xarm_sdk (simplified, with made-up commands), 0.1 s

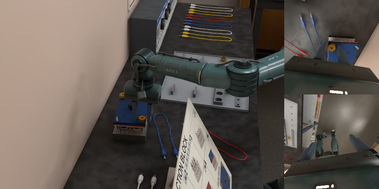R 382 -165 327, 0 0 -100, 0 -100 0, 110. L 184 728 99, 0 0 -100, 59 81 0, 35. Base. Camera -882 1143 889, 79 -31 -52, -35 -94 2
right.set_servo_cartesian([382.3, -165.0, 327.2, -180.0, 0.0, 0.0])
right.set_gripper_position(850)
left.set_servo_cartesian([184.3, 728.1, 98.5, -179.9, -0.2, 144.1])
left.set_gripper_position(270)
base.move(0.0, 0.0, 0.0)

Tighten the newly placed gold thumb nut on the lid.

right.set_servo_cartesian([382.1, -165.2, 326.9, -180.0, 0.0, 0.0])
left.set_servo_cartesian([184.3, 728.2, 98.8, -179.9, -0.1, 165.0])
